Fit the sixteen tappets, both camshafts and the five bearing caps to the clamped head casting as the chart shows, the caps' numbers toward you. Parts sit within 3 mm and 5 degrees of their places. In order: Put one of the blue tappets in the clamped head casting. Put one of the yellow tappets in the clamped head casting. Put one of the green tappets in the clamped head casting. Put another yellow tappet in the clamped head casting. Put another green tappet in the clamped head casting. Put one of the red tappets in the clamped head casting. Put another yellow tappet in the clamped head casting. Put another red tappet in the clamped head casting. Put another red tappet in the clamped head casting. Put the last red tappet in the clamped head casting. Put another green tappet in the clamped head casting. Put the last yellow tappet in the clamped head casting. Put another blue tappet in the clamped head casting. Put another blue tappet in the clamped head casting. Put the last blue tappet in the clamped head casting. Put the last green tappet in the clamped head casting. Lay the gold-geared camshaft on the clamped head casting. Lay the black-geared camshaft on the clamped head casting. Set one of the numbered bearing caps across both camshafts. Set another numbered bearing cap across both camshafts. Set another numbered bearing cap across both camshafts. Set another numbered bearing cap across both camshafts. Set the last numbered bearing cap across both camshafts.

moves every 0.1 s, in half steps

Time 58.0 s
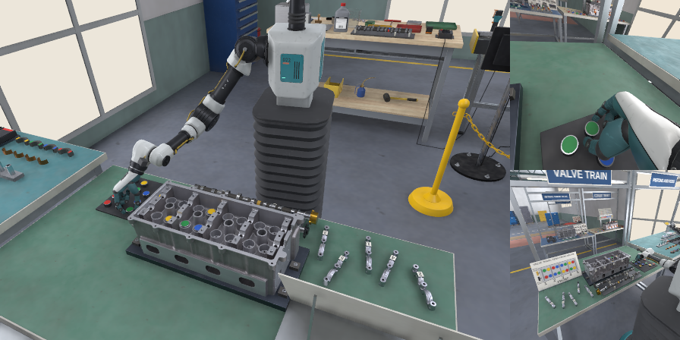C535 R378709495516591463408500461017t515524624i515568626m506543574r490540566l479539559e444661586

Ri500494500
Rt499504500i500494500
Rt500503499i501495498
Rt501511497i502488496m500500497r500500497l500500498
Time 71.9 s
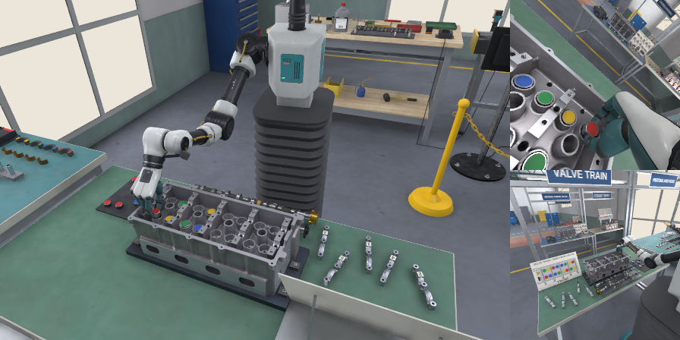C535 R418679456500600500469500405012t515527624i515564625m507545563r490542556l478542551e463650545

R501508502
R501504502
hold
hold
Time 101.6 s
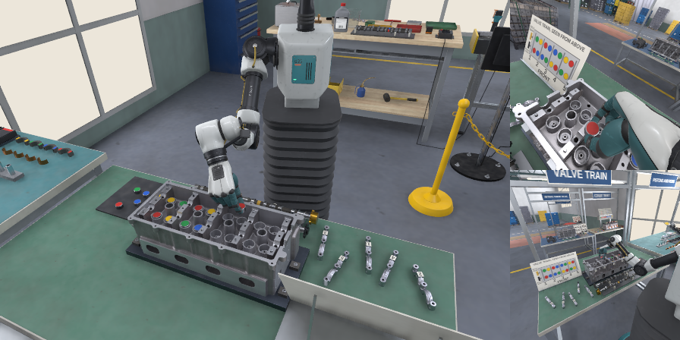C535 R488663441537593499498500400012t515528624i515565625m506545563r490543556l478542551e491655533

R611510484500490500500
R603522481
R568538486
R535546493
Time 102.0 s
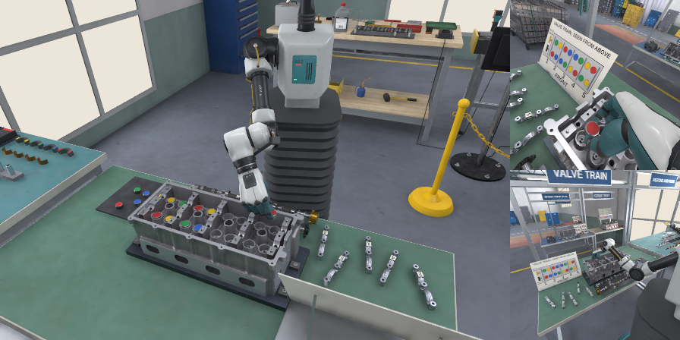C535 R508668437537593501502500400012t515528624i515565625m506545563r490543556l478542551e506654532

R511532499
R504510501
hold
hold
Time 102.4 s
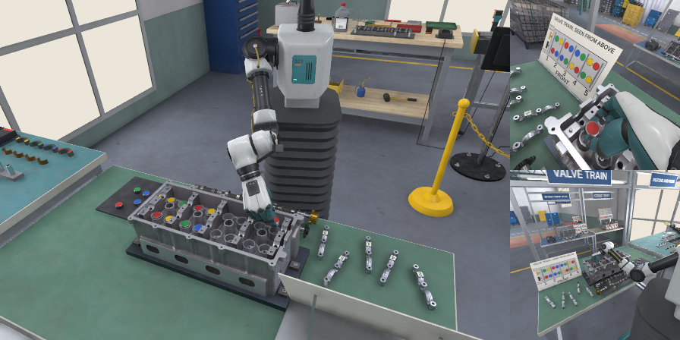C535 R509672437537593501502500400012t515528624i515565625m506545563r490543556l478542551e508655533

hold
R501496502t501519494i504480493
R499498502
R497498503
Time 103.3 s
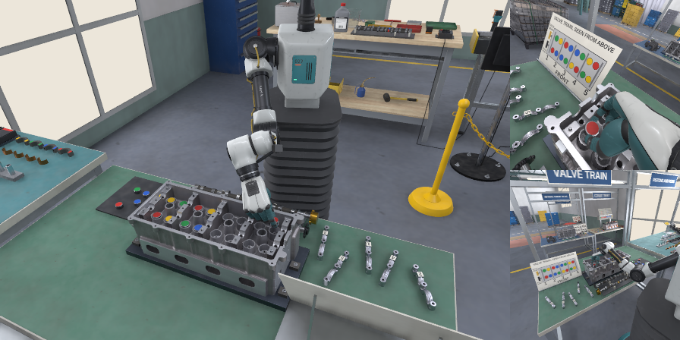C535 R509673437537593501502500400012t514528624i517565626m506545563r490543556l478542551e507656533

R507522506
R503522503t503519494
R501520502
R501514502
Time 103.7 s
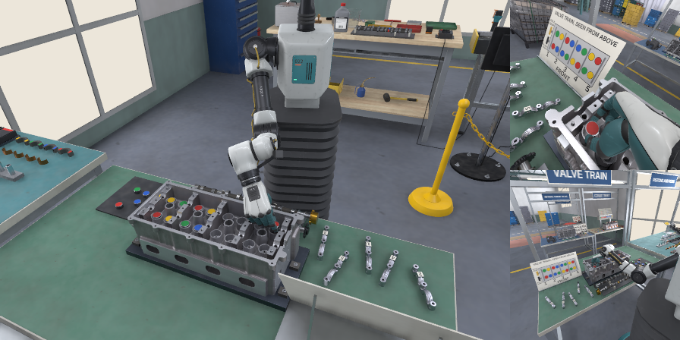C535 R510678438537593501502500400012t514528624i517565626m506545563r490543556l478542551e508658535

R502508501
R504508501
Rt504519494
hold
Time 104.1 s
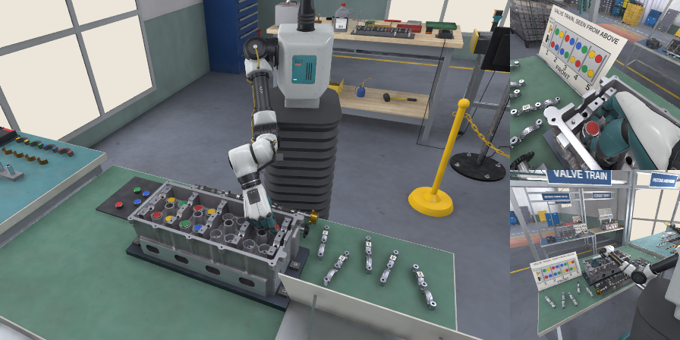C535 R510681438537593501502500400012t514528624i517565626m506545563r490543556l478542551e508658536

hold
hold
hold
Rt502510498i500490497
Rt500499500i500499500
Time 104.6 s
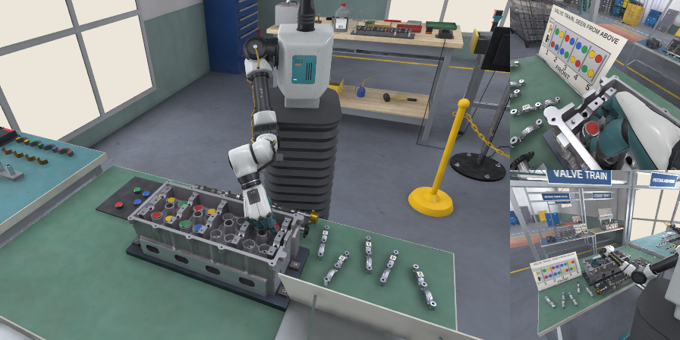C535 R510681438537593501502500400012t515528624i517565626m506545563r490543556l478542551e508658536

Rt500498500i501502500
Rt500496500i501504500
hold
R501492502m500500501r500500501l500500501
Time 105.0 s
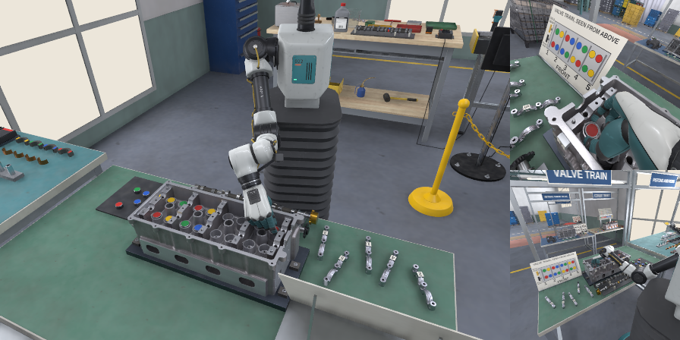C535 R510681438537593501502500400018t515524624i517569626m506545563r490543556l478542551e508658536

R499466502i499501500m500499505r500500503l501498503
R495438503i498501500m500498507r500499503l500499503
R470426510m500499507r500498506l501498505
R440430522499502502500m500500506r500499504l500500503
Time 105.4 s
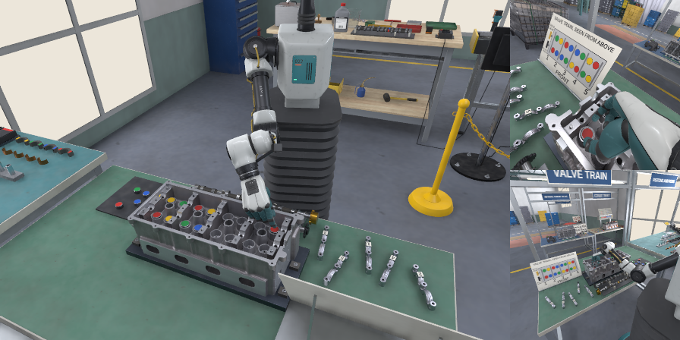C535 R507671438537593501502500400018t515523624i516570626m506543570r490541560l478540555e506656533

R413448529499504504500m500500502r500500504l500500503
R399464532500508506500m500500502r500500502l500500502
R396482531500510506500m500500502r500500502
R396488529500512506500r500500502l501500501
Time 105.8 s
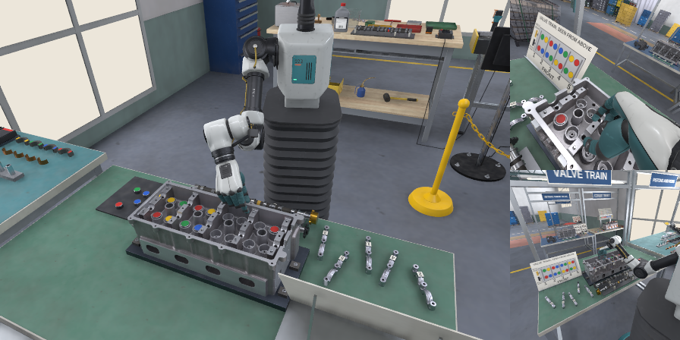C535 R487663444534594498497500400018t515523624i515571626m506543573r490541564l478540558e491658535

R399494527502512507500l501500501
R396494529502512509500r500499501
R396496531502512509500l500499501
R393496532500512508500
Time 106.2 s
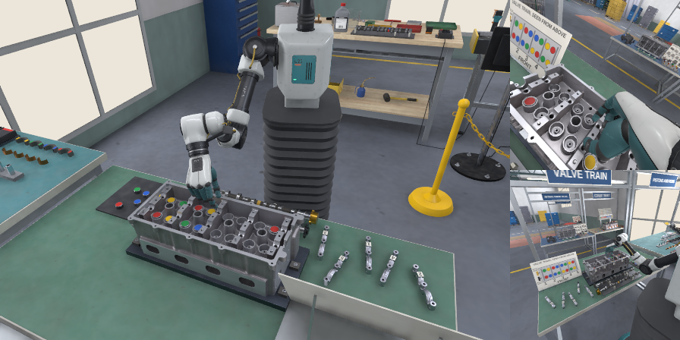C535 R464663450528596497488500401018t515523624i515571626m506543574r490540566l479539559e473657541

R397496533500514508500
R396496535502514509500
R400496538502512509500
R399496542502512509500
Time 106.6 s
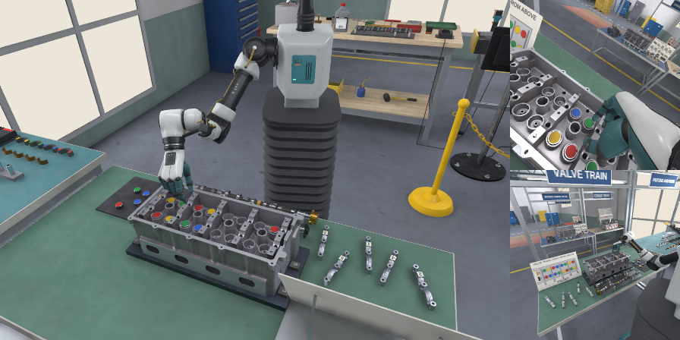C535 R442663457522597495479500402018t515523624i515571626m506543574r490540566l478539560e457654550

R400498546502514509500
R401496549502514509500
R404498554502512509500
R407498557502512507500
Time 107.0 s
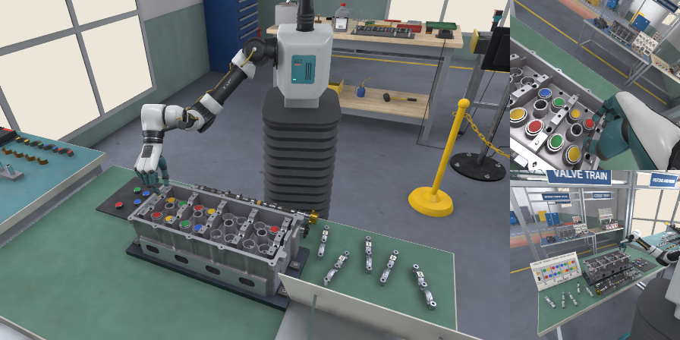C535 R420663467516599495469500405018t515523624i515571626m506543574r490540566l478539560e441648564

R408502559504512507500
R410504560504514509500
R410510562504514509500
R412514562502514507500
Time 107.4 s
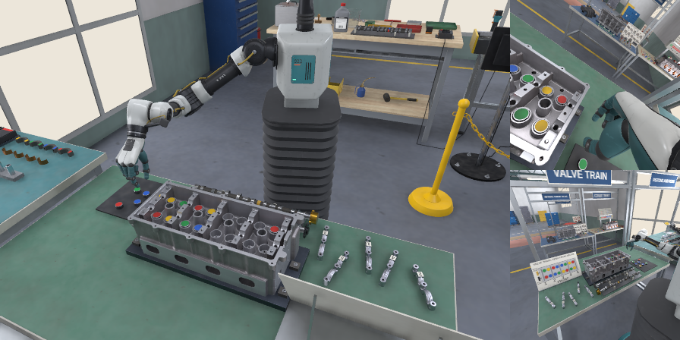C535 R401665480510599496461500408018t515523624i515571626m506543574r490540566l478539560e429637579

R412520562502512507500
R414528561504512507500
R417538559504514507500
R422550555504512507500
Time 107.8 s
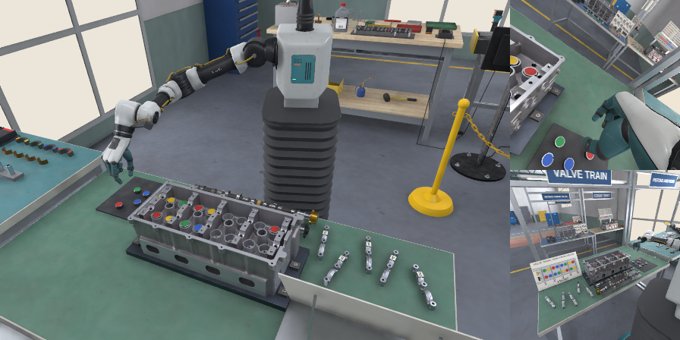C535 R382671493505600498452500412018t515523624i515571626m506543574r490540566l478539560e422625590

R431562547504510507500
R439576539502510507500
R453588526
R470596518501504502500
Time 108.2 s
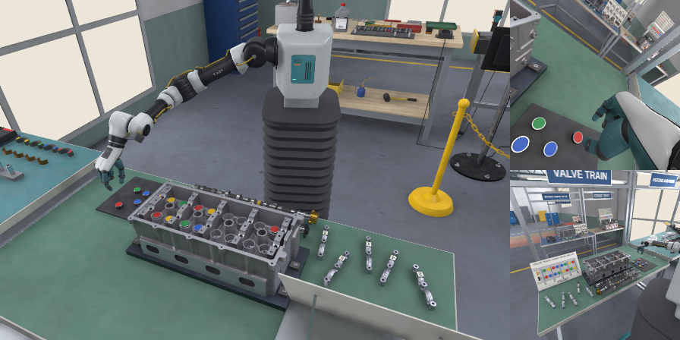C535 R368687501501600500447500415018t515523624i515571626m506543574r490540566l478539560e425632590

R488586507
R499566502
R504536499
hold
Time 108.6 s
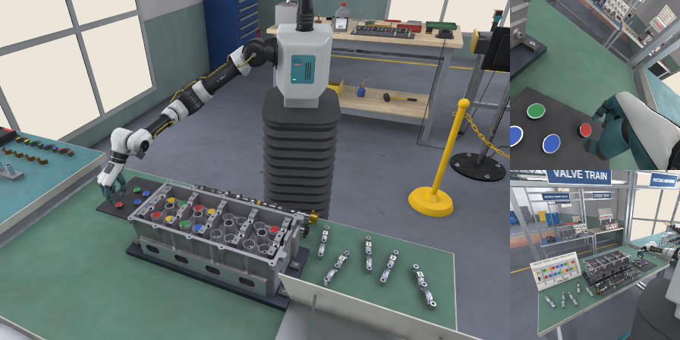C535 R366702502501600500446501416018t515523624i515571626m506543574r490540566l478539560e431641583

hold
hold
hold
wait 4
R502508499t500496500i500503500
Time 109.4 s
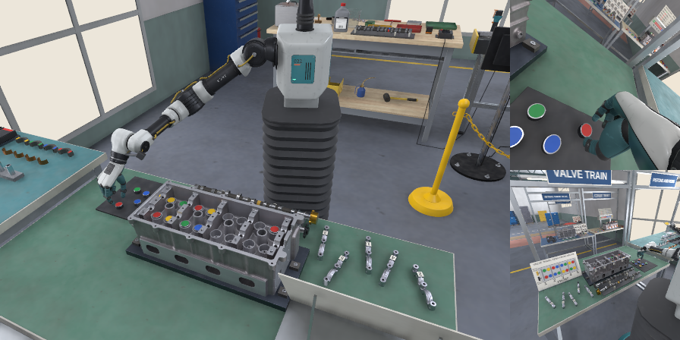C535 R366702502500600500446500416018t515523624i515571626m506543574r490540566l478539560e431641583

R501522496
R501528496t500497500
R502524499
R504512501
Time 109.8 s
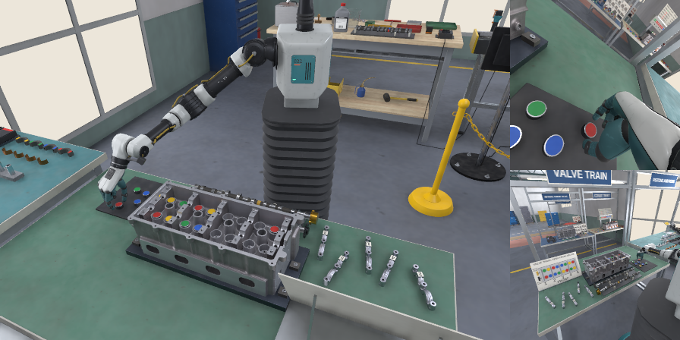C535 R366708501501600500446500416023t515520624i515573626m506543574r490540566l478539560e433644579

R503502503
hold
hold
hold
Rt500505500i500494500
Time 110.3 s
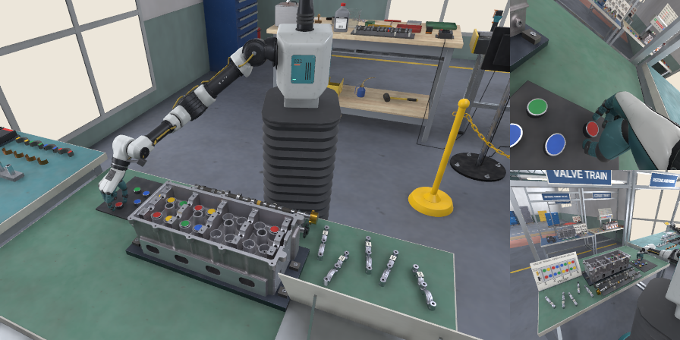C535 R366708502500600500446500416023t515520624i515574626m506543574r490540566l478539560e434645579

hold
Rt500505500i500494500
Rt500504500i500494500
Rt500503500i500494500
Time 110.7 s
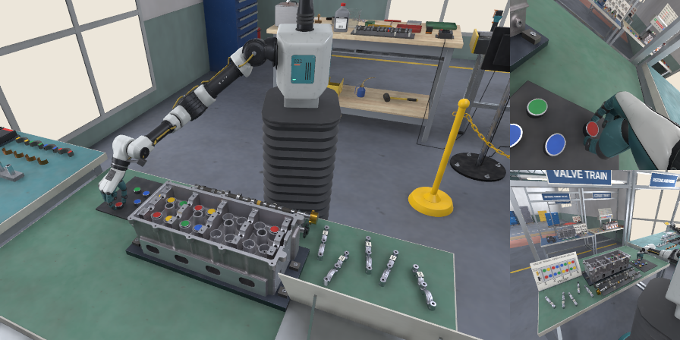C535 R366708501500600500446500416015t515525624i515567626m506543574r490540566l478539560e434645579

Rt500499500i500498499
Rt501507498i501492497m500500499r500500499l501500499
Rt501515496i502485495m500500497r500500497l501500497
Rt502521494i503481494
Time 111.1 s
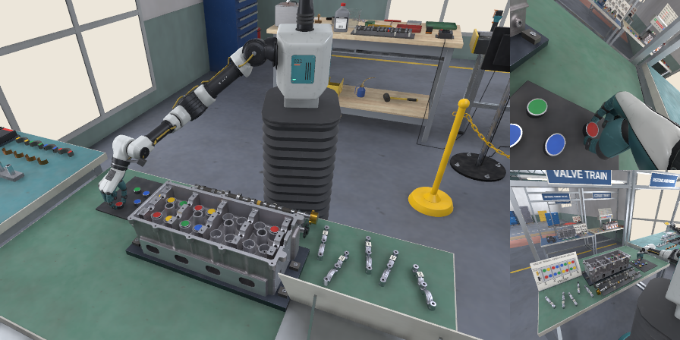C535 R366708502500600500446500416013t515526624i516564625m506543573r490540565l479539559e434645579

R504490501m500500497r500500497l501500497
R504466501m500500497r500500497l501501497
R504436501m500500497
R509410498m500500497r500500497l500500498
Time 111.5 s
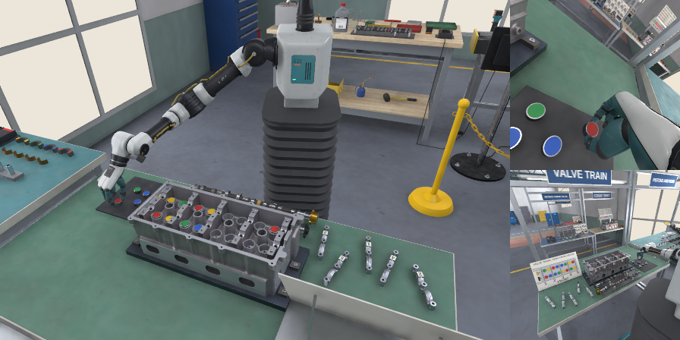C535 R366703501500600500446500416012t515527624i516564625m507543569r490540561l479540555e431642582

R519396493m500500497r500501497l500500498
R532394484500498500500
R546400476m500500497r500501498l500501498
R561412468
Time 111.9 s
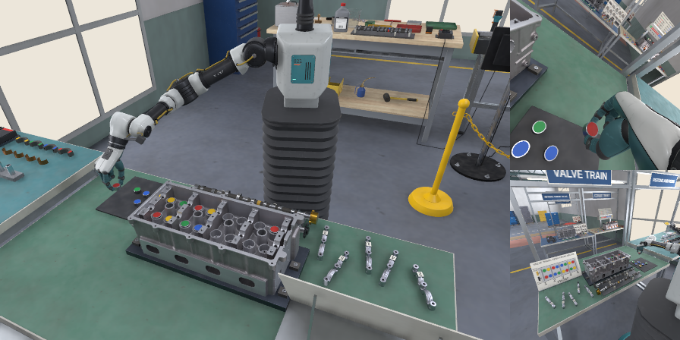C535 R372682498500600500447500415012t515527624i516564625m507544566r490541558l479540552e425631589

R572422458
R580436452m500501498r500501499l500501499
R586448447500498500500
R591460445
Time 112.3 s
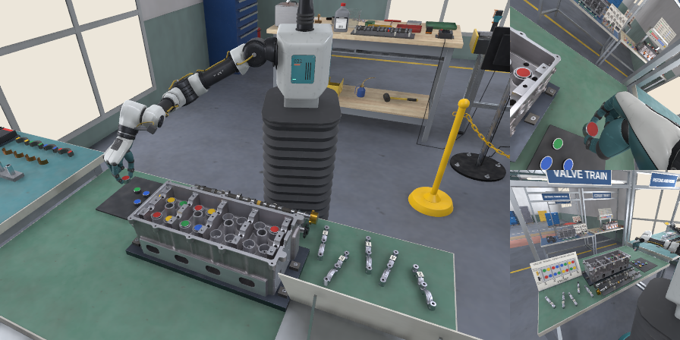C535 R387669488500600500447500415012t515527624i516564625m507544563r490542557l478541551e426634585

R594466441500498500500m500501499r500501499l500501500
R594474441
R596480442500498500500
R596486442
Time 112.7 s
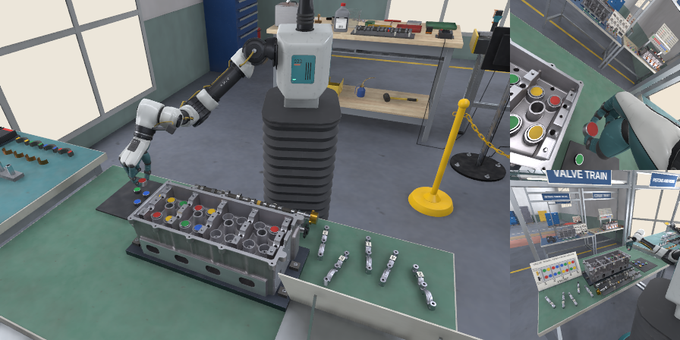C535 R406664476500600500448500415013t515527624i516564625m507545562r490542556l478542551e440648567

R595490444500498500500
R596492442
R596494442
R596496442500498500500
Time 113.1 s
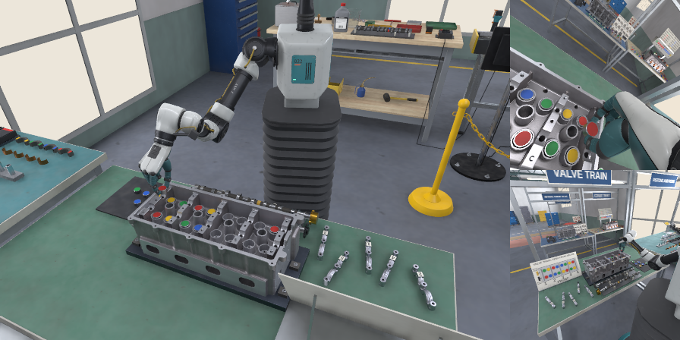C535 R426663463500600500449500414013t515527624i516564625m507545562r490542556l478542551e460656549

R595496444
R595496444t504519495r499501500
R597496442
R596496442500498500500
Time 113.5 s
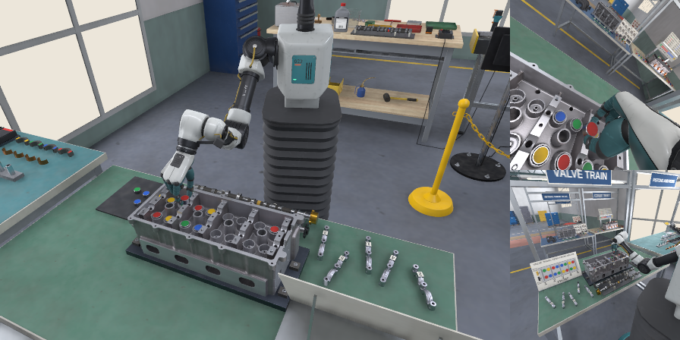C535 R445663450500600500449500414013t516527624i516564625m507545562r490543556l478542551e480655536

R596496442
R596498442
R595502444
R594512446
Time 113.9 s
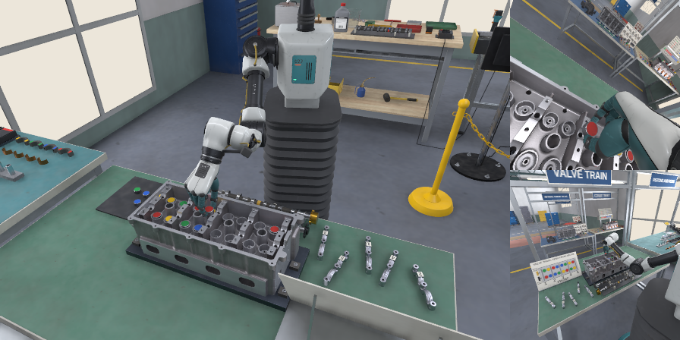C535 R465663438500600500450501413013t517527624i516564625m507545562r489543556l478542551e497650527

R585522451
R557536466t501519494
R527544485
R509530498
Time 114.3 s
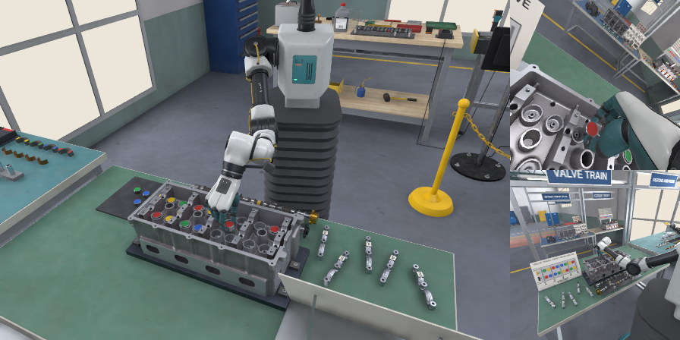C535 R477671430500600501450501413013t516527624i516564625m507545562r489543556l478542551e505647525

hold
hold
hold
hold
R501508502
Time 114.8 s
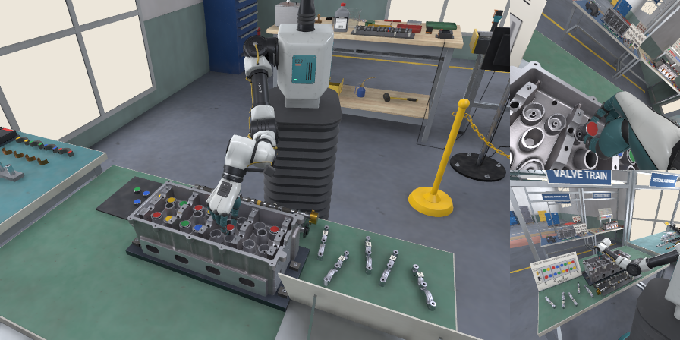C535 R478672430500600500450500413013t516527624i516564625m507545562r489543556l478542551e505648526

R499518502
R499522502
R501518502
R501516502
